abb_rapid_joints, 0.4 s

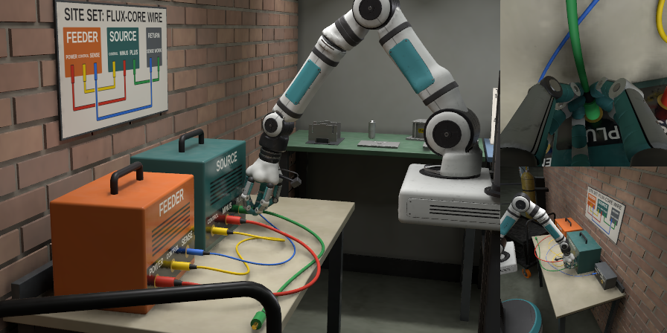R joints 11 28 117 7 21 -41, 581 -88 854, 25 0 -97, 89 40 23, 16, tips 0 -12 145, 17 2 146, 16 15 144, -13 5 144, -4 -3 141. Torso joints 647. Base. Camera 58 1761 1359, 27 -94 -20, -96 -28 1
MoveAbsJ [10.8,28.4,116.6,7.2,20.8,-40.8], vmax, fine, tool0;
g_MoveTo 15.8;
Set_thumb [0.0,-11.6,144.8];
Set_index [16.7,1.7,145.7];
Set_middle [16.1,15.2,143.9];
Set_ring [-13.2,4.8,144.3];
Set_little [-4.3,-3.0,140.6];
Set_torso [646.7];
Set_base [0.0,0.0,0.0];

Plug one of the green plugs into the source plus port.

MoveAbsJ [10.8,27.7,117.4,7.9,19.6,-41.3], vmax, fine, tool0;
g_MoveTo 2.5;
Set_thumb [0.0,-18.1,142.3];
Set_index [14.2,-1.2,139.2];
Set_middle [11.5,14.8,140.0];
Set_ring [-11.3,8.3,139.8];
Set_little [-14.3,-5.0,140.6];
Set_base [0.3,0.0,0.0];
